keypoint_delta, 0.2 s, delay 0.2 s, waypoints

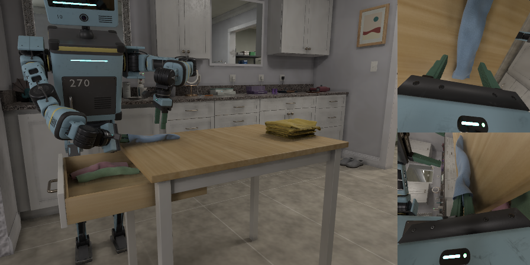R -304 232 1123, 53 22 82, 19 91 -37, 4. L -174 175 1176, -15 98 12, -45 -17 88, 72. Base. Camera 1017, 0 18 98, 100 1 0

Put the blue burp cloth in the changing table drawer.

R500499500501505499499497502 L467506518518517480525492467 B500500500
